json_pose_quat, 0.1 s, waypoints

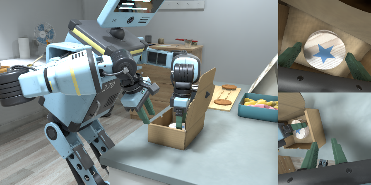R 439 -329 135, 19 45 -87, -5 -88 -47, 30. L 491 -134 40, 0 0 -100, 15 -99 0, 100. Base. Camera 780 -1100 447, -42 87 -27, 90 44 1
{"right": {"position": [0.439, -0.329, 0.135], "rotation": [0.239, -0.966, 0.049, -0.088], "gripper": 0.030}, "left": {"position": [0.491, -0.134, 0.040], "rotation": [0.001, -0.997, -0.076, 0.001], "gripper": 0.100}, "base": [0.000, 0.000, 0.000]}

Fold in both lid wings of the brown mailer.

{"right": {"position": [0.443, -0.330, 0.141], "rotation": [0.237, -0.967, 0.006, -0.088]}, "left": {"position": [0.490, -0.135, 0.065], "rotation": [0.000, -0.997, -0.076, 0.001]}}
